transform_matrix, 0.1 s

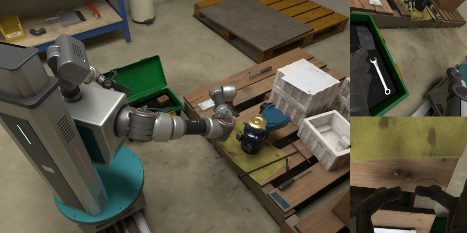R 627 -478 179, 0 0 -100, -88 48 0, 19, tips 0 -19 129, 23 99 132, 0 17 131, -23 100 131. L 487 98 338, -3 -86 -51, -87 -23 43, 126, tips 0 76 145, 23 -74 147, 0 -74 147, -23 -74 147. Base. Camera -503 -642 1399, 63 27 -72, 35 -93 -4
right matrix: -0.478 -0.878 -0.004 0.627 -0.878 0.478 0.000 -0.478 0.002 0.004 -1.000 0.179; gripper: 0.019; thumb: 0.000 -0.019 0.129; index: 0.023 0.099 0.132; middle: 0.000 0.017 0.131; ring: -0.023 0.100 0.131
left matrix: 0.492 -0.870 -0.025 0.487 -0.454 -0.232 -0.860 0.098 0.743 0.434 -0.510 0.338; gripper: 0.126; thumb: 0.000 0.076 0.145; index: 0.023 -0.074 0.147; middle: 0.000 -0.074 0.147; ring: -0.023 -0.074 0.147
base: 0.000 0.000 0.000

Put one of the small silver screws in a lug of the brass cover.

right matrix: -0.447 -0.895 -0.012 0.627 -0.895 0.447 0.006 -0.477 0.000 0.013 -1.000 0.165; index: 0.023 0.103 0.128; middle: 0.000 0.018 0.131; ring: -0.023 0.103 0.129
